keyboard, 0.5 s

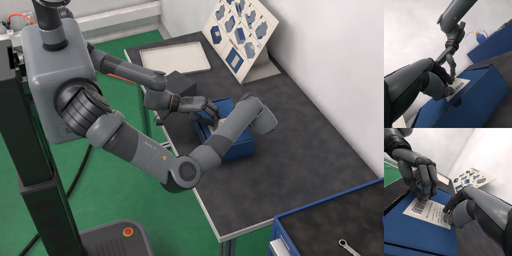R 134 1176 1213, -19 94 27, -12 -30 95, 1, tips 16 40 122, 24 58 125, 6 57 125, -14 58 121. L 51 1174 1216, 67 73 -10, -73 68 11, 5, tips 17 -37 124, 25 -59 125, 6 -58 125, -13 -40 67. Base. Camera 1271, -1 70 71, 100 2 0

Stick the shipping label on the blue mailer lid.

R> f1 s1 z12 thumb 2 -5 1 L> d1 r2 s4 z20 thumb 0 1 -1
